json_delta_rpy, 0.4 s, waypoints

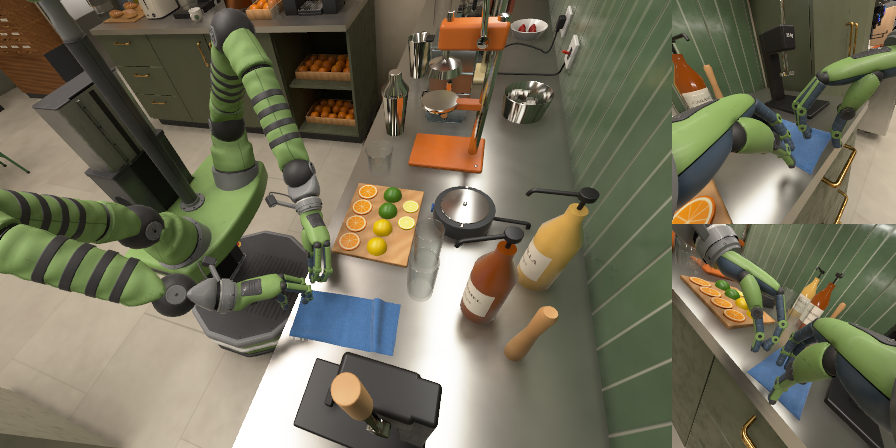R 542 -302 45, 27 22 -94, 83 44 34, 39, tips 15 14 147, 23 68 144, 6 68 144. L 565 -229 46, 2 -54 -84, -79 50 -34, 5, tips 15 -31 146, 23 -51 144, 6 -51 144. Camera 828 -546 707, -30 56 -77, 94 32 -14

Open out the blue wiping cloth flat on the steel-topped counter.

{"right": {"position": {"x": -6.9, "y": -0.8, "z": -15.3}, "rotation": {"roll": 0.9, "pitch": 0.7, "yaw": 0.1}, "thumb": {"thumb_x": 0.1, "thumb_y": 0.2, "thumb_z": 0.0}, "index": {"index_x": 0.0, "index_y": -0.6, "index_z": -0.1}, "middle": {"middle_x": 0.0, "middle_y": -0.6, "middle_z": -0.1}}, "left": {"position": {"x": 13.9, "y": -13.4, "z": -16.3}, "rotation": {"roll": -0.3, "pitch": 0.2, "yaw": 3.0}, "thumb": {"thumb_x": -0.1, "thumb_y": 0.0, "thumb_z": 0.0}, "index": {"index_x": -0.3, "index_y": -0.4, "index_z": 0.6}, "middle": {"middle_x": 0.0, "middle_y": 0.1, "middle_z": 0.0}}}
